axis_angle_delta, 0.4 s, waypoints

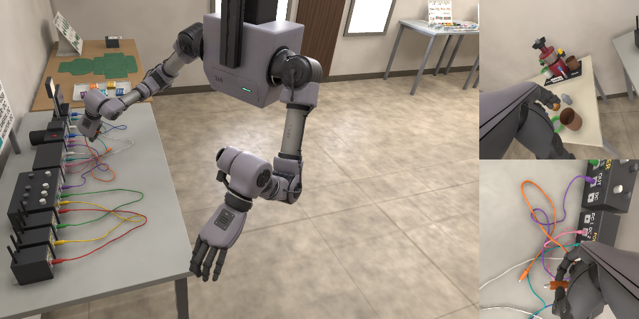R 299 -574 131, -53 -57 -63, 77 -2 -64, 0, tips 13 35 108, 22 55 109, 5 45 63, -12 43 56, -28 40 50. L 521 322 263, 0 0 -100, -100 0 0, 96, tips 15 12 123, 26 -106 124, 5 -106 125, -16 -106 122, -40 -102 103. Base. Camera 906 663 897, -66 -49 -57, -63 77 6

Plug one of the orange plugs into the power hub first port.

right position: 1.1 0.5 0.1; rotation: -0.12 -0.63 -0.77 17.0; thumb: 0.3 0.8 -0.4; index: -0.1 -0.8 -0.5; middle: 0.0 0.0 0.0; ring: 0.0 0.0 0.0; little: 0.0 0.0 0.1
left position: 0.0 0.0 0.0; thumb: 0.0 0.0 0.0; index: 0.0 0.0 0.0; middle: 0.0 0.0 0.0; little: 0.0 0.0 0.0
